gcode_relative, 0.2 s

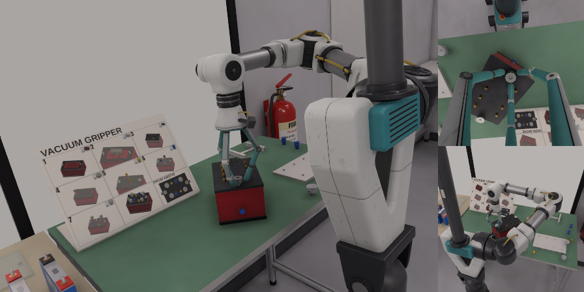R 389 -10 129, 0 1 -100, 58 82 0, 33, tips 0 -23 199, 20 11 199, -20 12 199. Base. Camera -241 547 517, 74 -59 -33, -66 -74 -13

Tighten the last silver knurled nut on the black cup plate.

G91 G1 X0.0 Y0.0 Z0.0 A0.0 B0.0 C0.0 S25.1
M100 (thumb) 0.0 2.0 0.0
M100 (index) -1.6 -1.0 0.0
M100 (middle) 2.1 -1.1 0.0
